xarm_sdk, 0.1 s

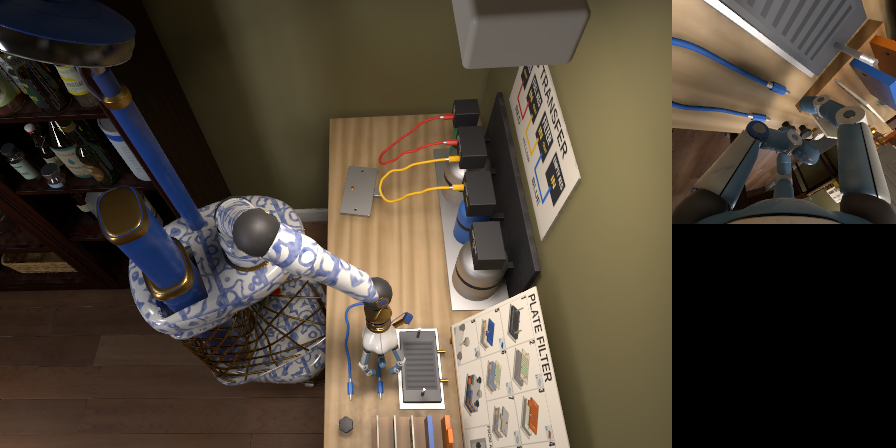R 246 -465 860, -15 -40 -90, -31 -85 43, 40, tips 0 28 102, 25 14 147, -25 14 146. Base. Camera 88 -752 2154, 15 48 -86, 90 -42 -7
arm.set_servo_cartesian([246.1, -465.3, 860.0, 154.7, 0.1, -19.9])
arm.set_gripper_position(242)
arm.move_thumb(0.0, 27.9, 102.2)
arm.move_index(24.9, 14.2, 146.7)
arm.move_middle(-24.6, 13.7, 146.2)
base.move(0.0, 0.0, 0.0)

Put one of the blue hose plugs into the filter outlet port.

arm.set_servo_cartesian([233.5, -476.4, 843.8, 154.2, 0.2, -23.6])
arm.set_gripper_position(241)
arm.move_thumb(0.0, 27.9, 101.6)
arm.move_index(24.7, 14.0, 146.0)
arm.move_middle(-24.1, 13.7, 145.8)
base.move(0.0, 0.1, 0.0)
